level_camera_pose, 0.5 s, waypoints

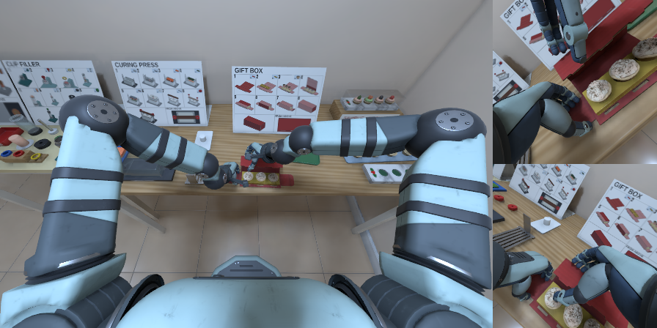R 9 502 374, -42 91 -6, -9 2 100, 60, tips 13 3 104, 18 75 105, 4 76 105, -11 75 103. L -42 591 355, 21 98 3, -4 4 -100, 40, tips 12 -13 104, 18 -65 105, 3 -66 105, -11 -66 102. Base. Head 0 54. Camera 607, 0 81 58, 100 0 0
R502625343458591494491502600060t500500500i500500500m500500500r500500500 L490648339521598503496504400040t500500500i500500500m500500500r500500500 B500500500 E500500

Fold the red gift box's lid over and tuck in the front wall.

R502627333458591492487503599060r500501500 L490650338521598500496501400046m499488503
